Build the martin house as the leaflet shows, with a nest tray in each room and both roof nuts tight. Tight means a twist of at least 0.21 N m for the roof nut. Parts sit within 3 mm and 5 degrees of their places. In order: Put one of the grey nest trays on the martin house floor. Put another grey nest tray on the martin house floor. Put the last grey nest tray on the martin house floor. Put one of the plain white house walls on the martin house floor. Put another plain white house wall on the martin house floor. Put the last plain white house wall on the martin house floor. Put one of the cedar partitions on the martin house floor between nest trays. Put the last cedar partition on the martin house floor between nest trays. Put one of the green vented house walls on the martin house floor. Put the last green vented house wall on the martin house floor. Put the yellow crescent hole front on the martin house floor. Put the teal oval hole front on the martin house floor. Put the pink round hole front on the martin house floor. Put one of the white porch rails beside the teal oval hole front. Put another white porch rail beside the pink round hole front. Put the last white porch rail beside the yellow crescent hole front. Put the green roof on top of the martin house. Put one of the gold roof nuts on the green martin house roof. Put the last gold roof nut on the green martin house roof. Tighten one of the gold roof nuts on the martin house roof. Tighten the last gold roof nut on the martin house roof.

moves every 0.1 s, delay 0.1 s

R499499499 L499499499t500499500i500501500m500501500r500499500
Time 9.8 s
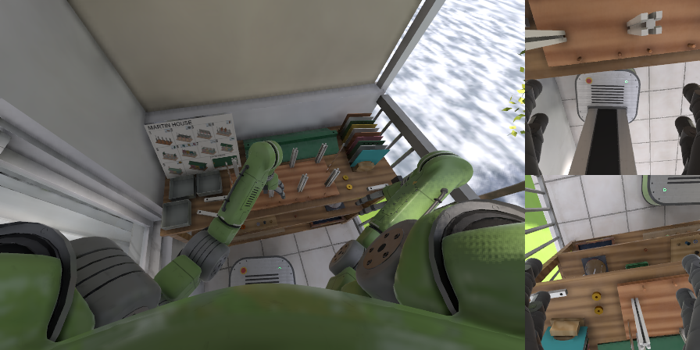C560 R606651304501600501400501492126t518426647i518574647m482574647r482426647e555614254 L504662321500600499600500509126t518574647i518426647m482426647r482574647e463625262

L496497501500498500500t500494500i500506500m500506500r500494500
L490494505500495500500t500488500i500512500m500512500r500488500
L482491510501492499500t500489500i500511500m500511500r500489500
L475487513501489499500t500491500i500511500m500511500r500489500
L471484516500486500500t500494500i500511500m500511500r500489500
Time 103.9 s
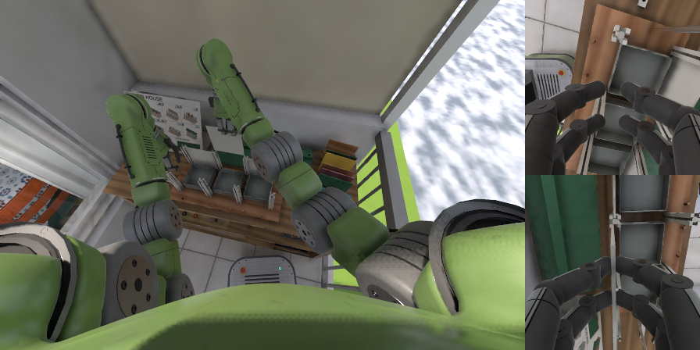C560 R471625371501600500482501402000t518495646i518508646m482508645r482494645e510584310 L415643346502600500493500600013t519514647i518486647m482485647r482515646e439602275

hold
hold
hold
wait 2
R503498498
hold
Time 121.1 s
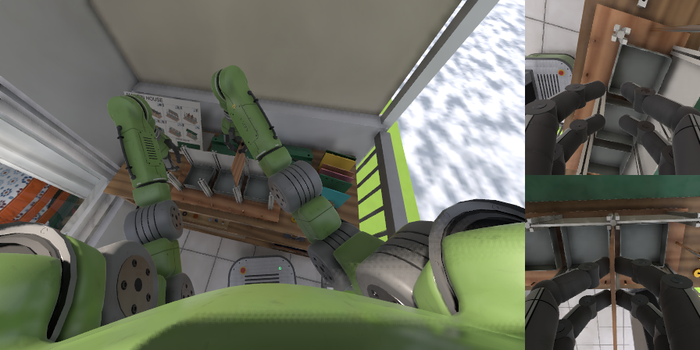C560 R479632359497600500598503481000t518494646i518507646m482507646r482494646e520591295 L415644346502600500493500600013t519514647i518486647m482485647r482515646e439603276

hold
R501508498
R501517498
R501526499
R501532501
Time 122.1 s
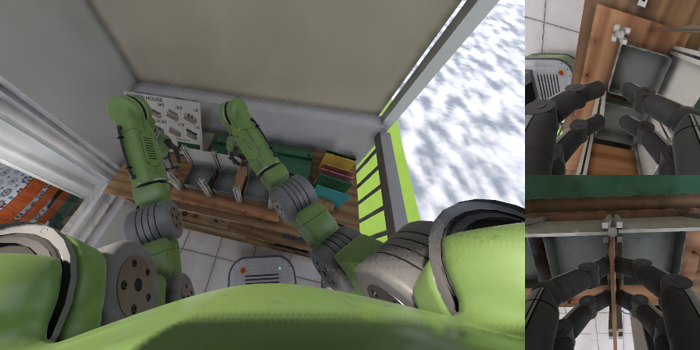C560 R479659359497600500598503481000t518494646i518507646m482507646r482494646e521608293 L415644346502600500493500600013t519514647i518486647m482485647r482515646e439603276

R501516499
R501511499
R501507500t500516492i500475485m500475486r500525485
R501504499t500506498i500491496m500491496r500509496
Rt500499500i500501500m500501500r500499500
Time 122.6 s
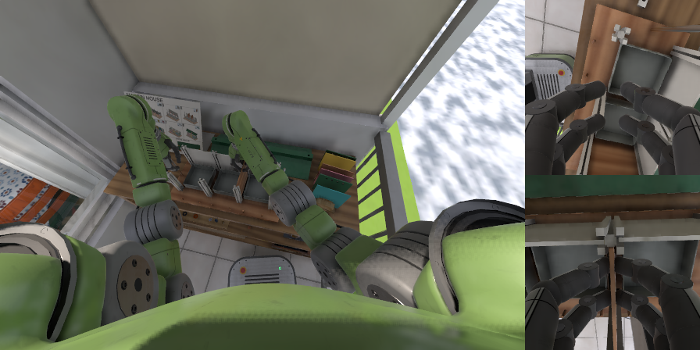C560 R479667359497600500598503481000t518493646i518507646m482508646r482494646e521611292 L415644346502600500493500600013t519514647i518486647m482485647r482515646e439603276

Ri500501500r500499500
Rt500498500i500501500m500501500r500499500
Rt500498499i500501499m500501499r500499499
Rt500496499i500503499m500503499r500497499
Rt500497500m500503500r500496500
Ri500502500r500496500
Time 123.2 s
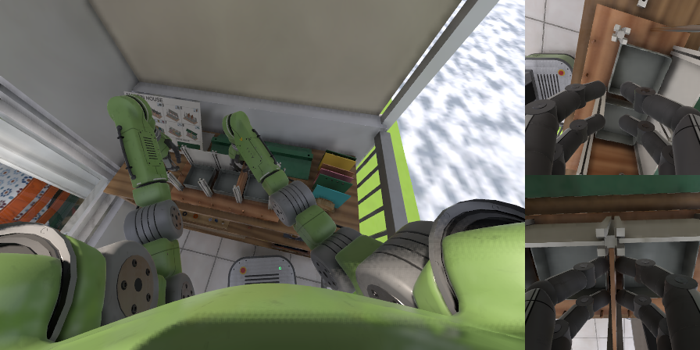C560 R479667359497600500598503481006t518489645i518511645m482511646r482490646e521611292 L415644346502600500493500600013t519514647i518486647m482485647r482515646e439603276

Rt500499501i500502501m500502501
Rt500499500i500502501r500498500
Rt500499500
Rt500499500m500501500
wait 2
R501491499
R502482498
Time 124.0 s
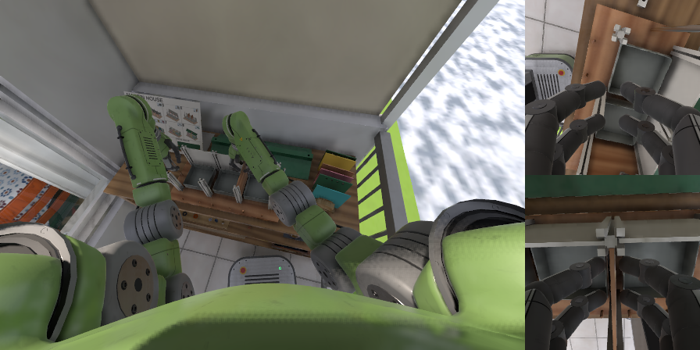C560 R479667359497600500598503481011t518486646i518514646m482514646r482486646e521610292 L415644346502600500493500600013t519514647i518486647m482485647r482515646e439603276

R505481498500502500500
R510484499500504500500
R519486501500508500500
R531489502499513500500
R542492503499517500500
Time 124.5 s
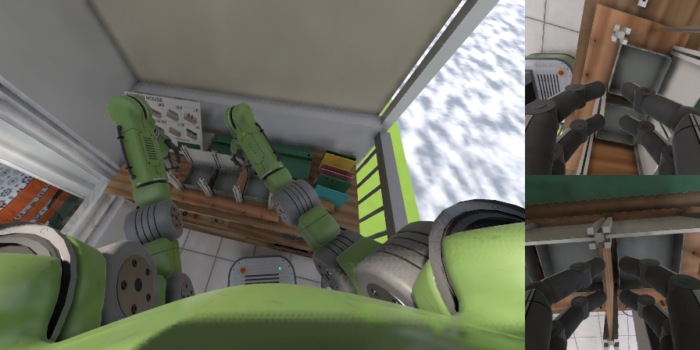C560 R484658359497600501597503475011t518486646i518514646m482514646r482486646e524609292 L415644346502600500493500600013t519514647i518486647m482485647r482515646e439603276

R551495503499520499500
R555496503499522499500
R556497502499523499500
R555498500500523499500
R556498498500523499500
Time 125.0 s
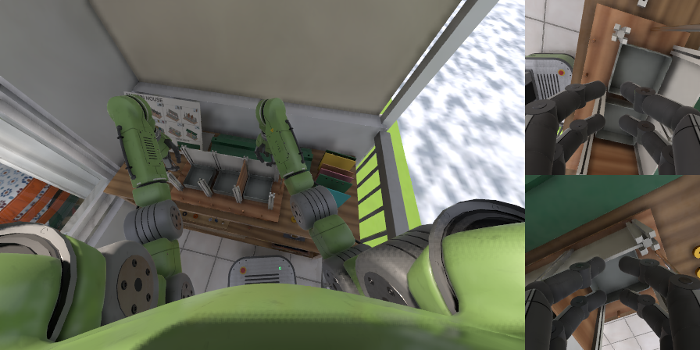C560 R513656361497600501578503437012t518486646i518514646m482514646r482486646e538611288 L414644346502600500493500600013t519514647i518486647m482485647r482515646e439603276

R556499496499523499500
R556499496499523499500
R556500495499523499500
R554502494499523499500
R554501496500523499500
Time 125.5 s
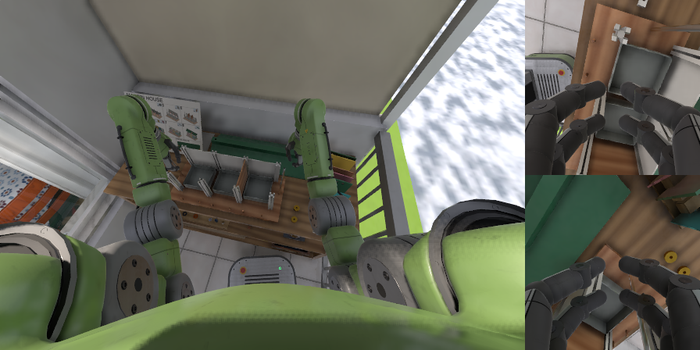C560 R543655358498600501544502410012t518486646i518514646m482514646r482486646e548613284 L414644346502600500493500600013t519514647i518486647m482485647r482515646e439603276

R555500497500524499500
R555501496500524499500
R554502495500523499500
R554504495499523499500
R553505495499523499500
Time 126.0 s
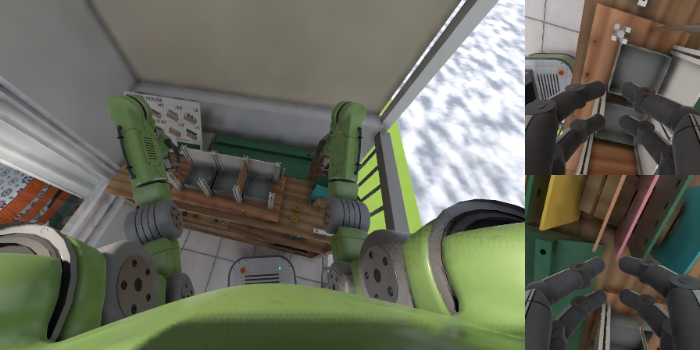C560 R570656357499600502505502400012t518486646i518514646m482514646r482486646e556614284 L414644346502600500493500600013t519514647i518486647m482485647r482515646e439603276

R547506493500521499500
R539506493501518499500
R528505493500513499500
R519504494500509499500
R510502496
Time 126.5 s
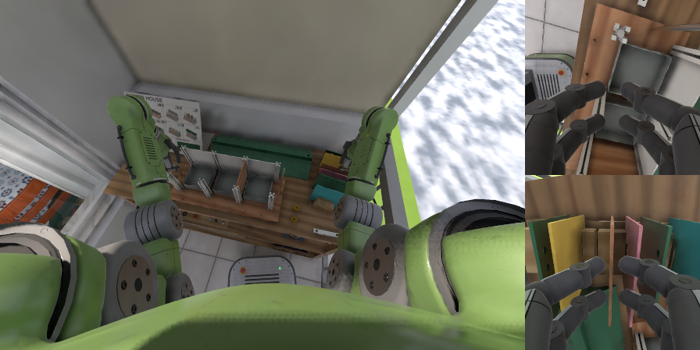C560 R593660353499600501469501405012t518486646i518514646m482514646r482486646e564616285 L414644346501600500493500600013t519514647i518486647m482485647r482515646e438603276

hold
R499499499500500499500
hold
R499500499
R500505499
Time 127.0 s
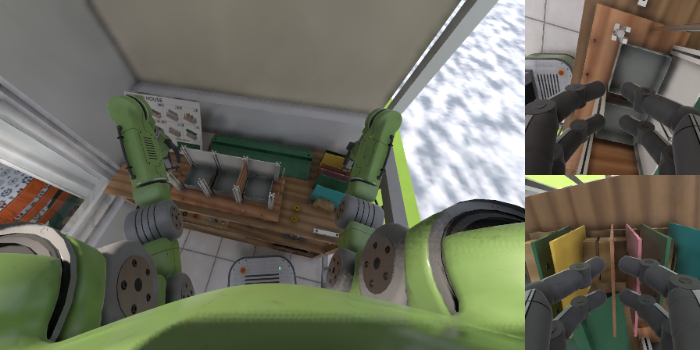C560 R595660353501600501465502406012t518486646i518514646m482514646r482486646e565617285 L414644346501600500493500600013t519514647i518486647m482485647r482515646e438603276

R500510500
R500512499
R499512498
R499511498
R499508498
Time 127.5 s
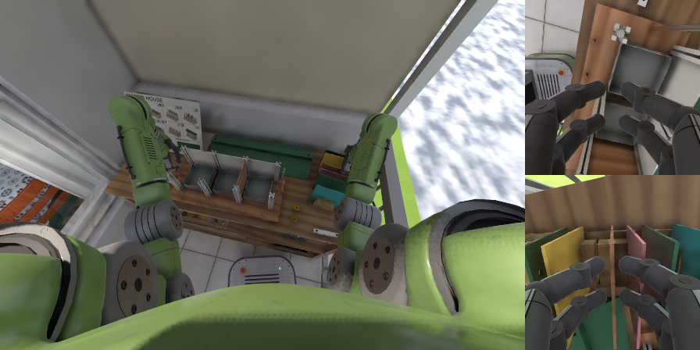C560 R595665353501600501466501406012t518486646i518514646m482514646r482486646e565619284 L414644346501600500493500600013t519514647i518486647m482485647r482515646e438603276

R500504499
hold
R500499499
Rt500502500i500498500m500498500r500502500
Rt500504500i500496500m500496500r500504500
Rm500496500
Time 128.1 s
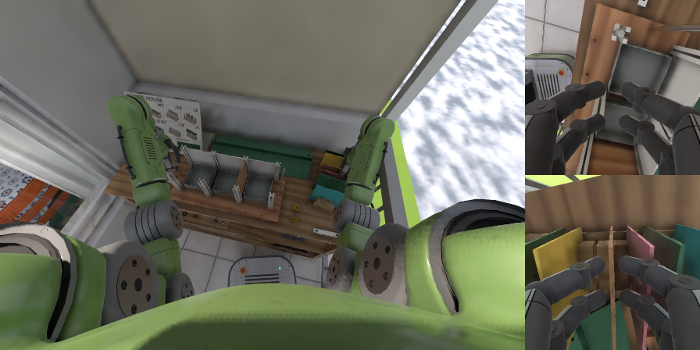C560 R595668353501600501466501406010t518487646i518513646m482513646r482487646e565620284 L414644346501600500493500600013t519514647i518486647m482485647r482515646e438603276

Rt500504500i500496500m500495500r500504500
Rt500504500i500496500m500495500r500504500
Rt500504500i500496500m500495500r500504500
Rt500499500i500501500m500500499r500502500
Rt500508496i500487494m500487493r500512494
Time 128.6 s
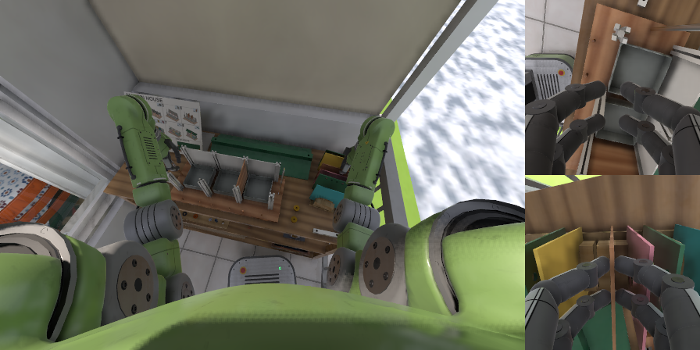C560 R595668353501600501466501406001t518492646i518508646m482508646r482492646e565620284 L414644346501600500493500600013t519514647i518486647m482485647r482515646e438603276

R501499499t500517491i500475486m500475486r500524486
R501494499t500523486i500467478m500466478r500532478
R500488499i500469480m500468480r500531480
R499482498t500522487
R499478498
R499478498
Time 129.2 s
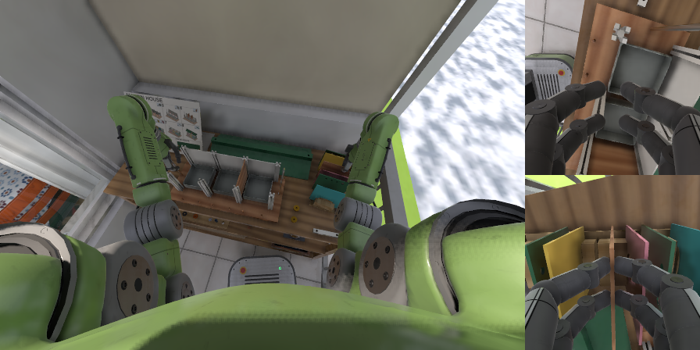C560 R595661352501600502465502406000t518493645i518507645m482507645r482493645e565617284 L414644346501600500493500600013t519514647i518486647m482485647r482515646e438603276

R499482499
R499490500
hold
R500499499
hold
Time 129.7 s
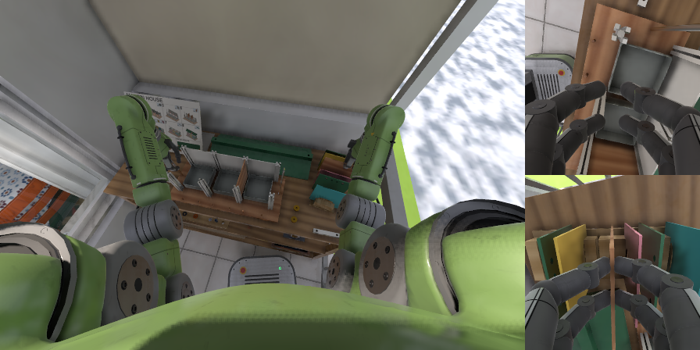C560 R595656353501600501466502406000t518493645i518507645m482507645r482493645e565615285 L414644346501600500493500600013t519514647i518486647m482485647r482515646e438603276

R500498499 L499500498
R498494499500501500500 L495501493
R494489501500502500500 L491503487
R485486504500504500500e495490503 L486507480
R474486507501506500500 L482509474
R464487510501509500500 L477511468
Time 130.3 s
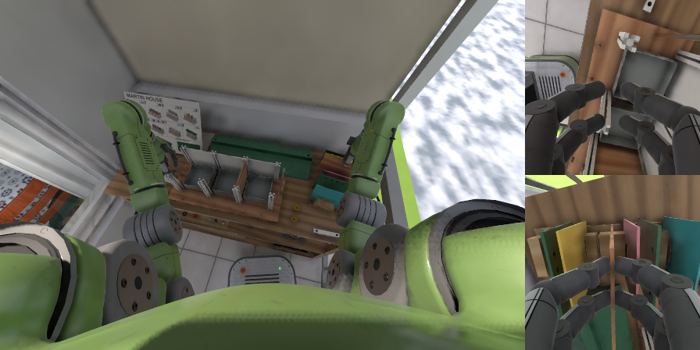C560 R592653354501600501462501407000t518493645i518507645m482507645r482493645e564613285 L411646342501600500493500600013t519514647i518486647m482485647r482515646e438605272

R458490514500512501500 L475512466e499513481
R455490517501513501500e493498509 L478510469e499513485
R454491518501513501500 L482508475
R452494519500513501500 L486505482
R451498520500513500500 L491505488
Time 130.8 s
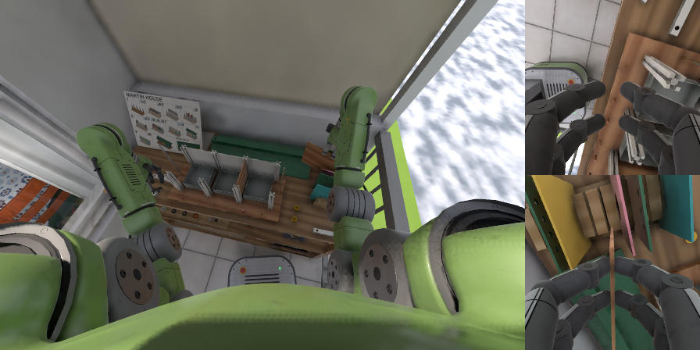C560 R569646362501600503443503418000t518493645i518507645m482507645r482493645e557609291 L399650326502600501493499600013t519514647i518486647m482485647r482515646e438609262

R451498519501513500500 L496502493
R451497518501513501500 L499500497
R451496516501514501500
R450495513501514501500
R450492509501514501500
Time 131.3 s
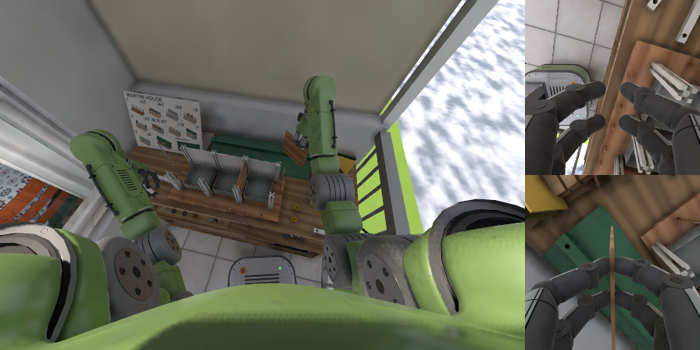C560 R539645373502600502423503437000t518493645i518507645m482507645r482493645e543608302 L397652323501600500493500600013t519514647i518486647m482485647r482515646e438610260

R450488506501514501500
R451484504501513500500
R454480502501513500500
R457476503501512501500
R459473503501511501500
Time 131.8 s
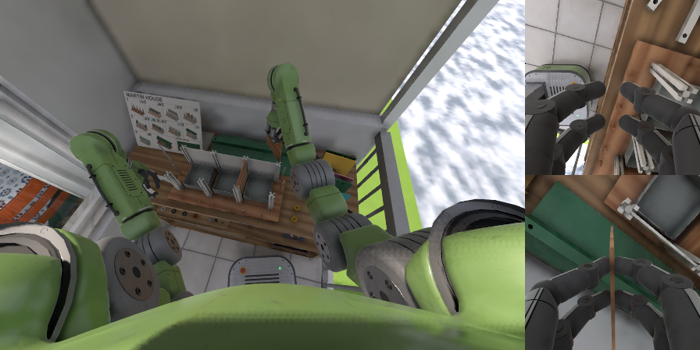C560 R512638377503600502409503459000t518493645i518507645m482507645r482493645e531601309 L397652323501600500493500600013t519514647i518486647m482485647r482515646e438610260

R459471501501511501500
R460471498501511501500
R461475493501511501500
R461480488501510501500
R459485481500510501500
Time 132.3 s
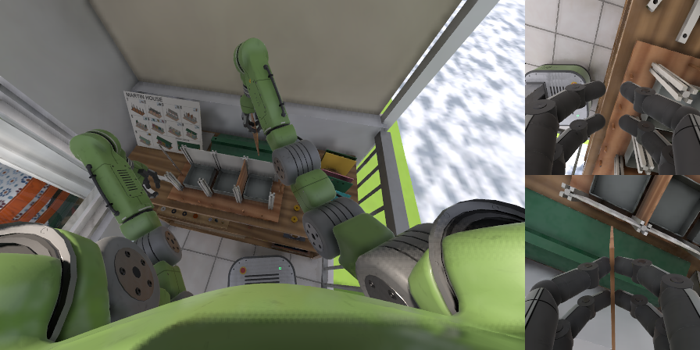C560 R491625377503600503403503477000t518493645i518507645m482507645r482493645e521590311 L397652323501600500493500600013t519514647i518486647m482485647r482515646e438610260

R458490475500511501500
R458495471500510501500
R459499470499510501500
R460500470499510501500
R460500471499510501500
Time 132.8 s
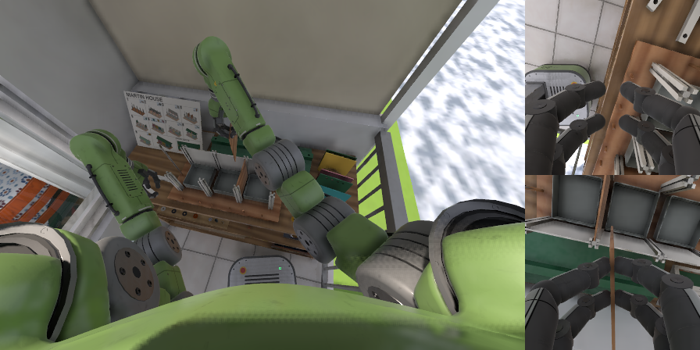C560 R465621363502600502400502498000t518493645i518507645m482507645r482493645e507585304 L397652323501600500493500600013t519514647i518486647m482485647r482515646e439610261

R459503472499509501500
R459504474500508501500
R463507479500507501500
R469508484500506501500
R477508490500504501500
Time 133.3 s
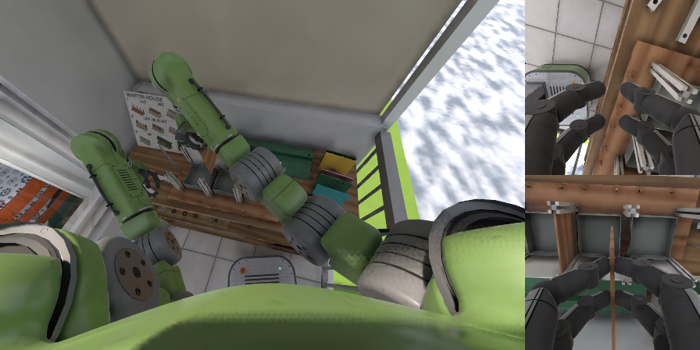C560 R445623351502600500401502513000t518493645i518507645m482507645r482493645e497587301 L397652323501600500493500600013t519514647i518486647m482485647r482515646e439610261

R485506495500502501500
R494503498500501501500
R499500498
hold
hold
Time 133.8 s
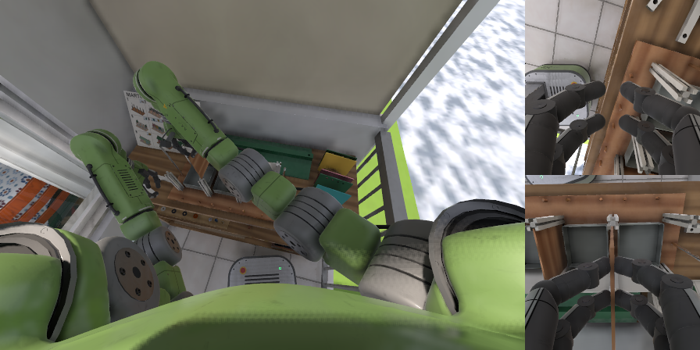C560 R437626348502600499402502518000t518493645i518507645m482507645r482493645e492587300 L397652323501600500493500600013t519514647i518486647m482485647r482515646e439610260

hold
hold
R502500500
R502501500501500501500
R502503499
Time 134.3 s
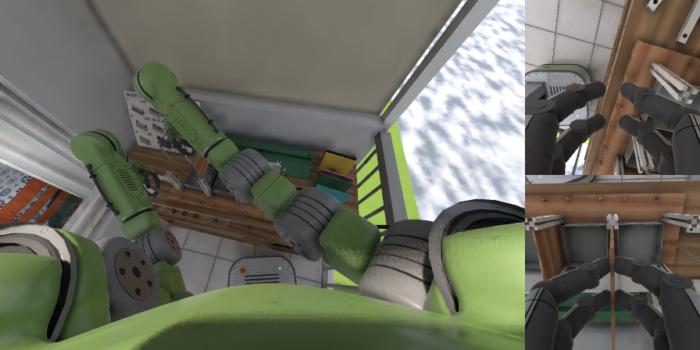C560 R437627348502600500402502517000t518493645i518507645m482507645r482493645e492588300 L397652323502600500493500600013t519514647i518486647m482485647r482515646e439610261

R502505498
R502506498
R501506499
R501506499
R501505498m500470481
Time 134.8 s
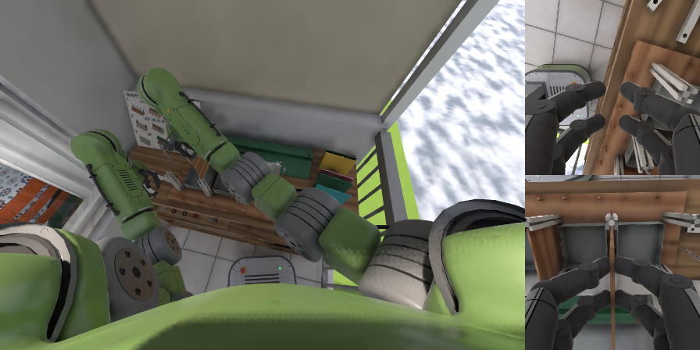C560 R437630349501600500402501517000t518493645i518507645m482507645r482493645e493591300 L397652323502600500493500600013t519514647i518486647m482485647r482515646e439610261

hold
hold
hold
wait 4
R501507498
R501516498
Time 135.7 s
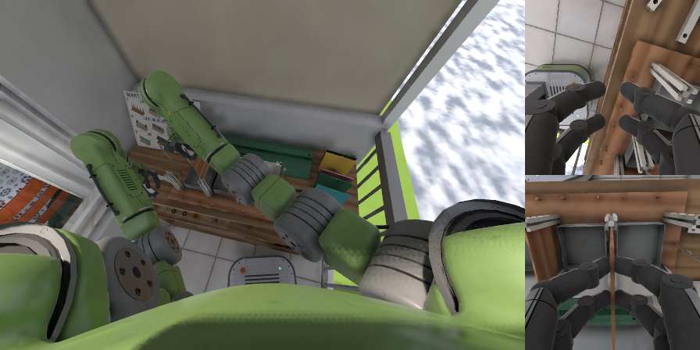C560 R437631348501600500402501517000t518493645i518507645m482507645r482493645e493591300 L397652323502600500493500600013t519514647i518486647m482485647r482515646e439610261

R503525498
R504533498
R503541498
R502544499
R501539500
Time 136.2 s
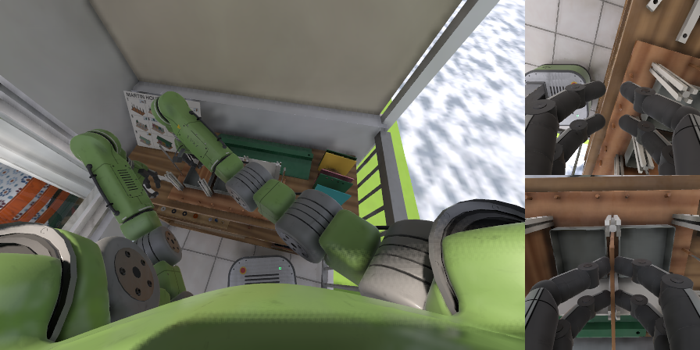C560 R437650348501600500402501517000t518493645i518507645m482507645r482493645e495600298 L397652323501600500493500600013t519514647i518486647m482485647r482515646e439610261

R501531500
R501522500
R502516499
R501510499
R501508498t500517491i500475486m500476487r500525486
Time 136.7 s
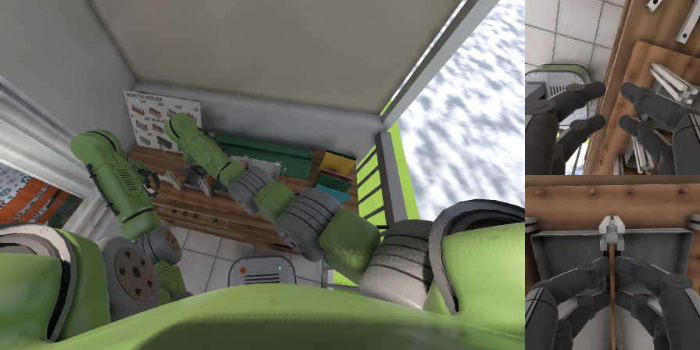C560 R437664348501600500402501517000t518493645i518507645m482507645r482493645e495602297 L397652323501600500493500600013t519514647i518486647m482485647r482515646e439610261

R501504498t500506497i500491496m500491496r500509496
Rt500499500i500501500m500501500r500499500
Rt500499500i500501500m500501500r500499500
Rt500498500i500501500m500501500r500499500
Rt500498500i500502500m500502500r500498500
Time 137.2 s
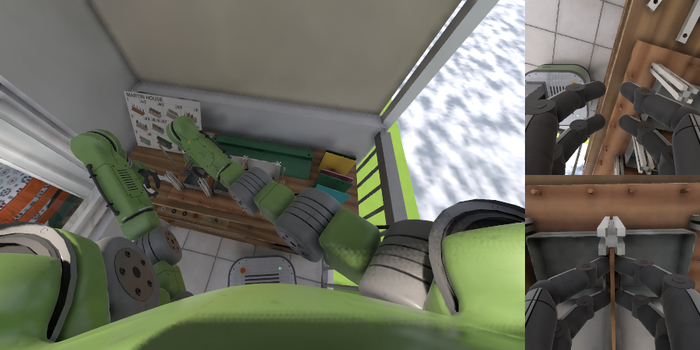C560 R437666349501600500402501517002t518491646i518509646m482509646r482491646e495602297 L397652323502600500493500600013t519514647i518486647m482485647r482515646e439610261

Rt500497500i500503500m500503500r500497500
hold
Rt500498500i500502500m500503500r500498500
Rt500498500i500502500r500498500
Rm500502500
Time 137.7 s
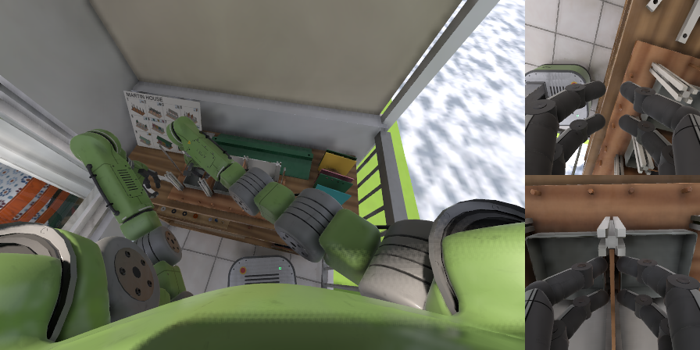C560 R437666348501600500402501517008t518488646i518512646m482512646r482488646e496602297 L397652323502600500493500600013t519514647i518486647m482485647r482515646e439610261

Rt500498501i500502501r500498501
hold
hold
R501491499
R500482498
R501474497
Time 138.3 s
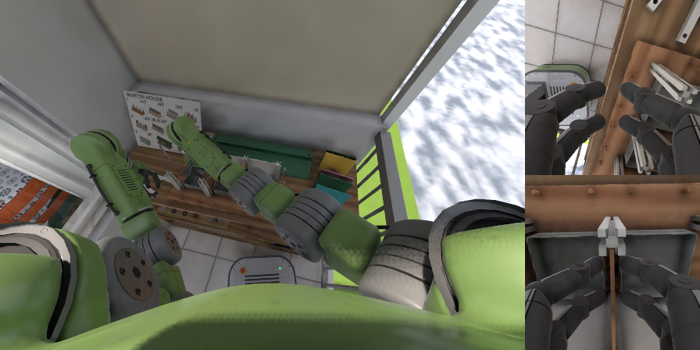C560 R437663348501600501402501517013t518485647i518514647m482514646r482486647e495602297 L397652323502600500493500600013t519514647i518486647m482485647r482515646e439610261

R502468497
R502459498
R503453498500500499500
R503450498
R501450498
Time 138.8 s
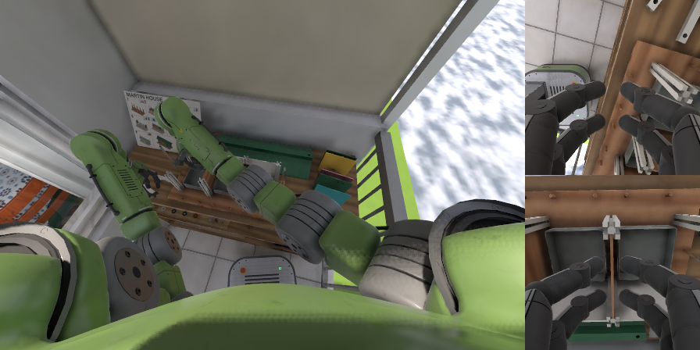C560 R437643348501600501402500517013t518485647i518515647m482514646r482486647e494597298 L397652323502600500493500600013t519514647i518486647m482485647r482515646e439610261

R500449499
R499448499
R499448499
R500450499
R502456499
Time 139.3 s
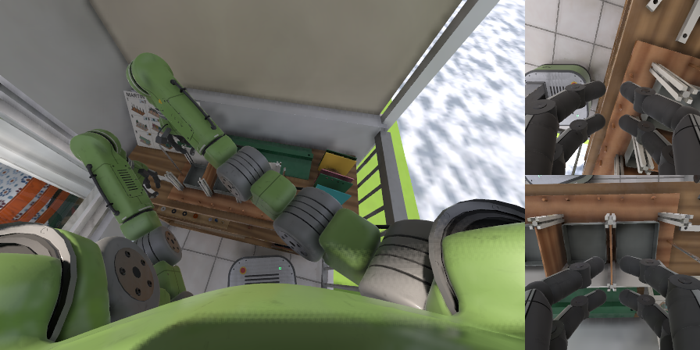C560 R436616348501600501402501517013t518485647i518515647m482514646r482486647e491578301 L397652323502600500493500600013t519514647i518486647m482485647r482515646e439610261

R503464499
R503474499
R503482498
R502490498
hold
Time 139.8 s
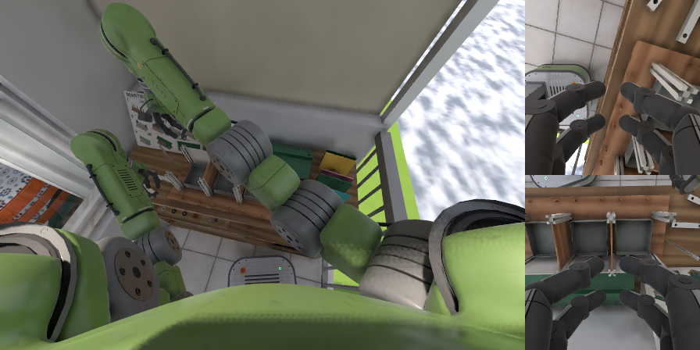C560 R436601348501600501402501517013t518485647i518515647m482514646r482486647e491566301 L397652323502600500493500600013t519514647i518486647m482485647r482515646e439610261

hold
hold
B500500499
B498497490
B496493474
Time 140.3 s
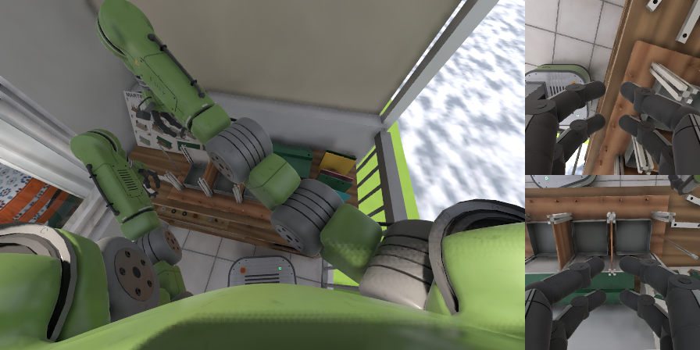C560 R436601348502600501402501517013t518485647i518515647m482514646r482486647e492565301 L397652323502600500493500600013t519514647i518486647m482485647r482515646e440610260

B494488457
B492485444
B490484439
B490484441
B492487450
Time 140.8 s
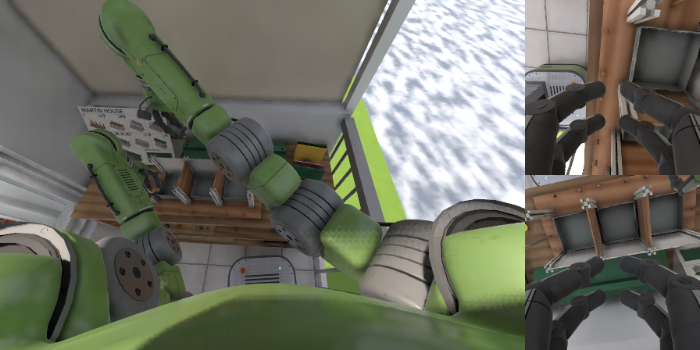C560 R436601348501600500402501518013t518485647i518515647m482514646r482486647e490565300 L397652323501600500493500600013t519514647i518486647m482485647r482515646e438610260

B495491465
B498496483
hold
hold
hold
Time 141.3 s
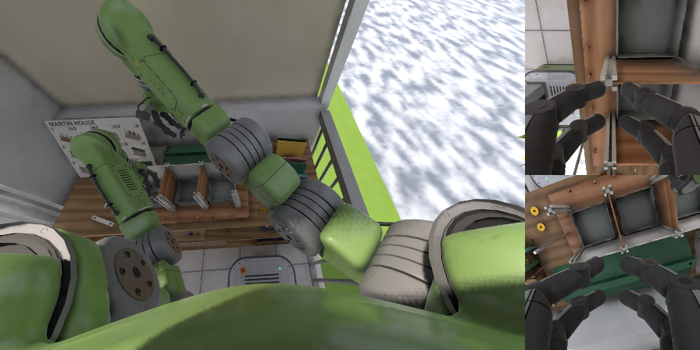C560 R436601348501600501402501517013t518485647i518515647m482514646r482486647e491566301 L397652323502600500493500600013t519514647i518486647m482485647r482515646e439610261

hold
hold
hold
hold
hold
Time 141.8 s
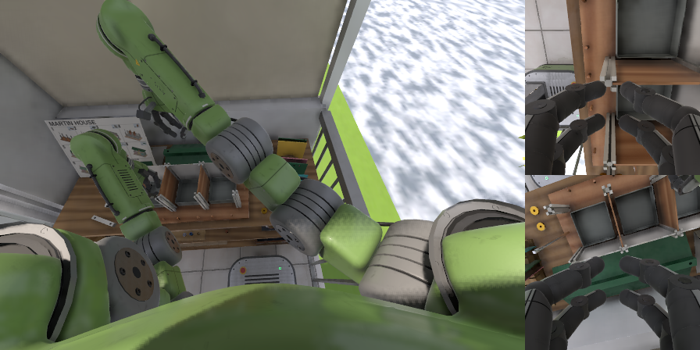C560 R436600348501600501402501517013t518485647i518515647m482514646r482486647e490566301 L397652323501600500493500600013t519514647i518486647m482485647r482515646e438610261

hold
L500498507
L501495517500501501500
L501493528500502501500
L501492536500502501500
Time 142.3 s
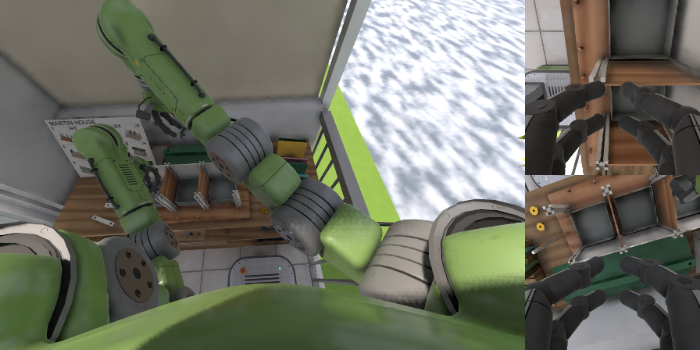C560 R436600348501600501402501517013t518485647i518515647m482514646r482486647e491566301 L397651330501600500494500600013t519514647i518486647m482485647r482515646e436608267

L500491544501502501500
L500492549501503501500
L501495549501503502500
L501500545502503502500
L500508540
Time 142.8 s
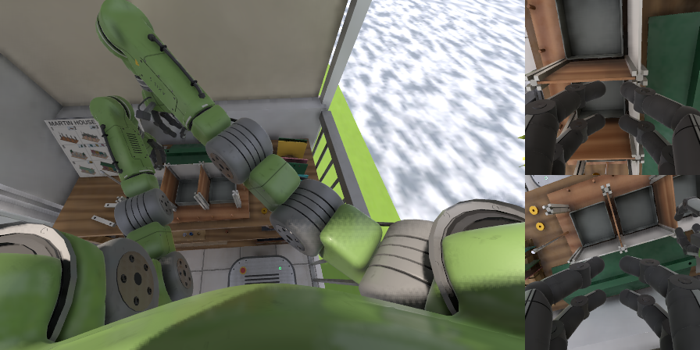C560 R436601348501600501402501517013t518485647i518515647m482514646r482486647e491566300 L397648353499600499498501600013t519514647i518486647m482485647r482515646e431604283

L499517537502502501500
L498526535502502502500
L500532534502502502500
L504536530503502501500
L510538526
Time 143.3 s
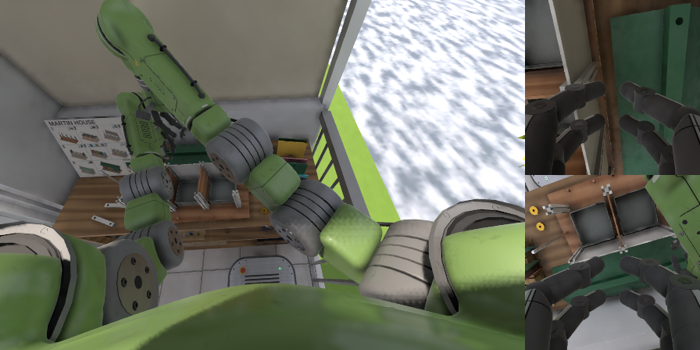C560 R436601348501600501402501517013t518485647i518515647m482514646r482486647e491566300 L396664374498600499503501600013t519514647i518486647m482485647r482515646e427603302

L516537519503501501500
L522534513
L530531509504500501500
L536527507
L543522504503500500500
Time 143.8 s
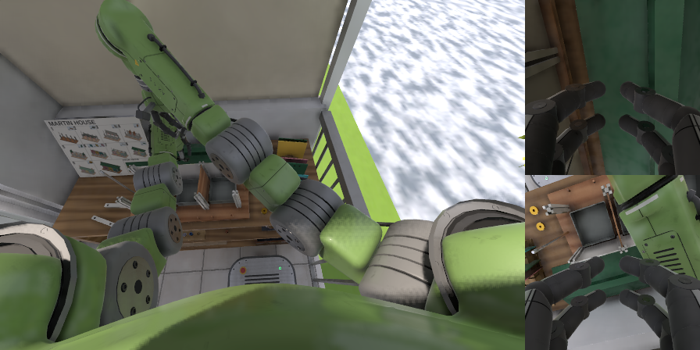C560 R436601348501600501402501517013t518485647i518515647m482514646r482486647e491565300 L409682383497600503503498600013t519514647i518486647m482485647r482515646e433608306

L549515503
L551509503502499499500
L551501503
L551493502
L550487502500500499500
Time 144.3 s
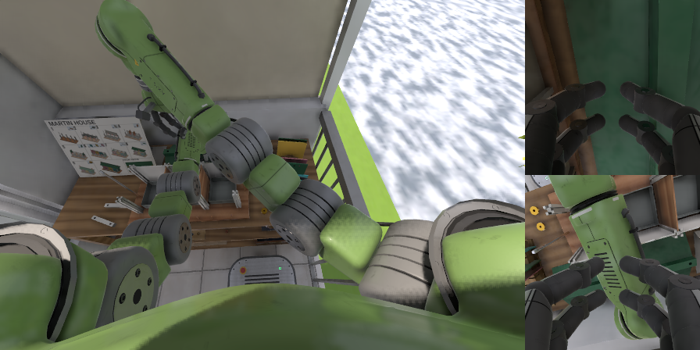C560 R436601348501600500402501517013t518485647i518515647m482514646r482486647e491565300 L436685385498600505503495600013t519514647i518486647m482485647r482515646e445614303

L550482502
L550481501500500499500
L550478500500500498500
L549476499499500498500
L548476497
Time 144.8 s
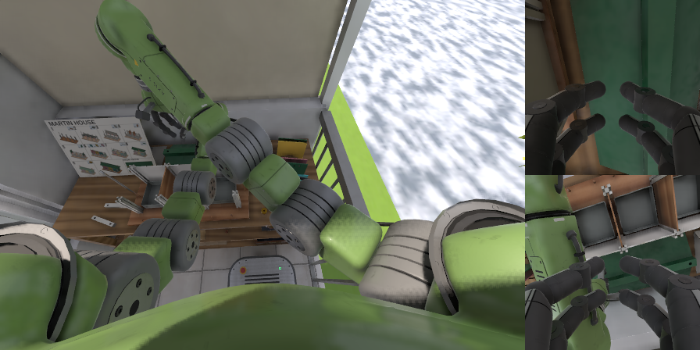C560 R436601348501600501402501517013t518485647i518515647m482514646r482486647e490565300 L463675386500600505502495600013t519514647i518486647m482485647r482515646e456611304

L548477496499500499500
L548478493499501498500
L548478491499501498500
L547482485498501499500
L546485481498501499500
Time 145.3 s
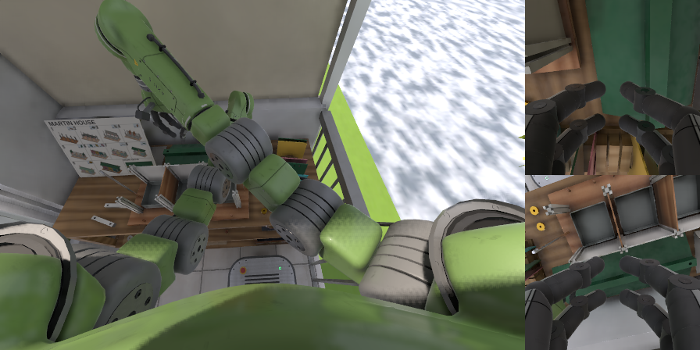C560 R436601348501600501402501517013t518485647i518515647m482514646r482486647e490565300 L486664383502600504503496600013t519514647i518486647m482485647r482515646e465608304

L548489477499501498500
L549491476499501498500
L547494477498501498500
L544496479498501498500
L541500481499501498500
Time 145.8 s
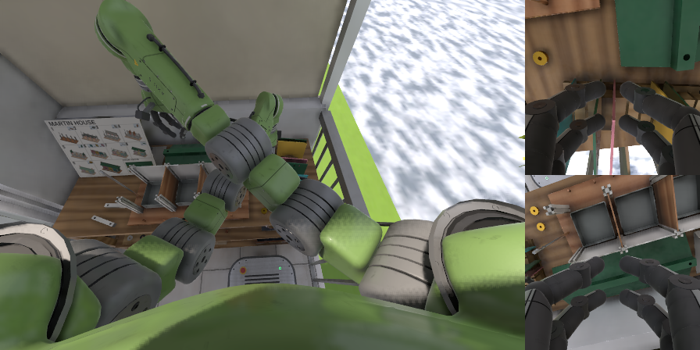C560 R436600348501600501402501517013t518485647i518515647m482514646r482486647e490565300 L512659372505600501505499600013t519514647i518486647m482485647r482515646e476607300

L535502485499501498500
L526503489499501499500
L517502492
L509501495
hold
